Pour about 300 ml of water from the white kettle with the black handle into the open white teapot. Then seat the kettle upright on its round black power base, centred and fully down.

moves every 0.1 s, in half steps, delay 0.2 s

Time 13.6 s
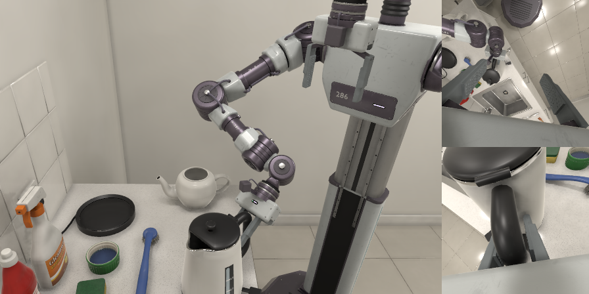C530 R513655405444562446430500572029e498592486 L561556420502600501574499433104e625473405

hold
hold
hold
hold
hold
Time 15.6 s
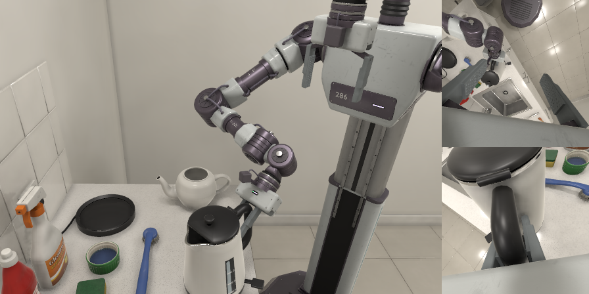C530 R513648405445565447430500572023e500600494 L561556420502600501574499433104e625473405

R504486498493500505500
hold
R504486498494500508500
hold
hold
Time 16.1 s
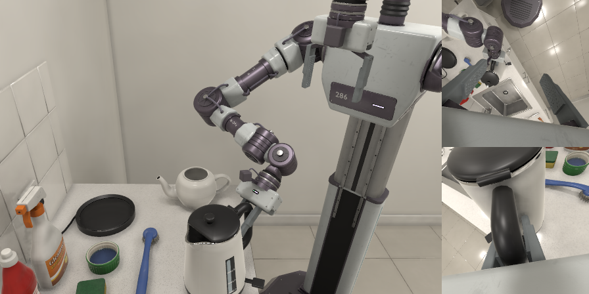C530 R513648405445564446430501572023e499599494 L561556420502600501574499433104e625473405

hold
R502486501495498503500
R499486502
R493486505493498505500
R488486508494498508500
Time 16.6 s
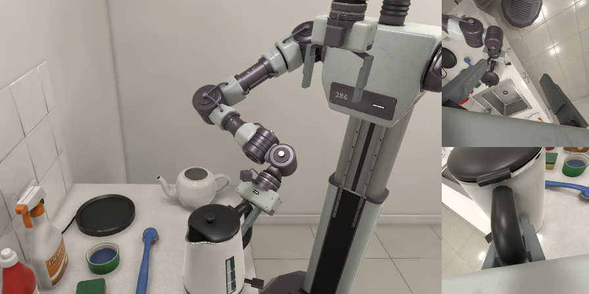C530 R513648405444563446430500572023e498597492 L561556420502600501574499433104e625473405

R483484512494496508500
R480482515495496506500
R478482521496496505500
R475482524496496505500
R474480525497496503500e501518565
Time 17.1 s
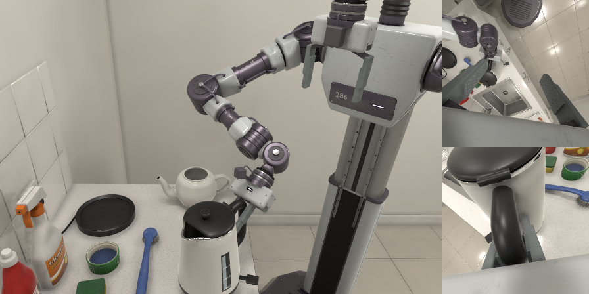C530 R509647407446561443428501569023e493588493 L561556420502600501574499433104e625473405

R473476524499498502500e512552587
R472478531501498498500e524572597
R463466527500498500500e522542565
R473474524505498497500e535556536 Le491500498
R475484534511502493500e541560513
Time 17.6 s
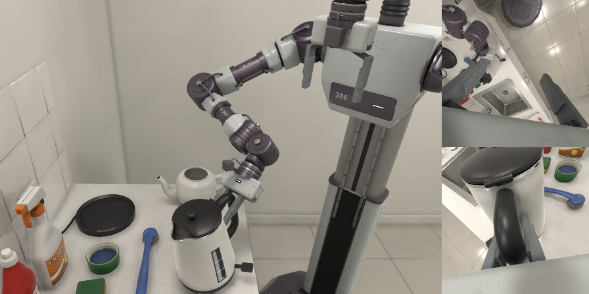C530 R503646414448563442426501567023e493592508 L561556420502600501574499433104e625473405

R470482543512506492500e540548489
R475486544512508492500e508504455
R478484539512508492500e468430435
R484482533513510490500e439366422
R487482536517512488500e441346426
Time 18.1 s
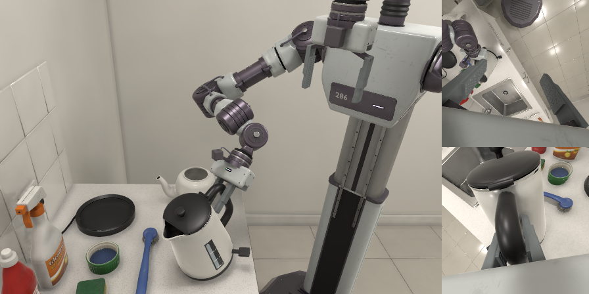C530 R498641419452568445426501567023e497599510 L561556420502600501574499433104e625473405

R491480536519516487500e458360435
R497476536517518485500e474378446
R505474535515520484500e485390452
R511472534517522483500e493400455
R516470531514524483500e500414462
